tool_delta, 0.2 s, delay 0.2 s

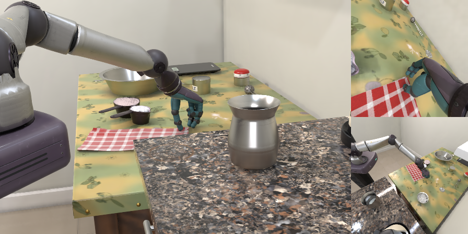R 10 464 1299, 0 100 0, 78 0 62, 26, tips 15 26 124, 23 67 125, 6 68 125, -10 41 66, -22 39 59. Camera 483, -1 32 95, 100 5 0

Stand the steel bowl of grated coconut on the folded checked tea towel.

R498535497500500500499t500499500m500500500r500500500l500500500
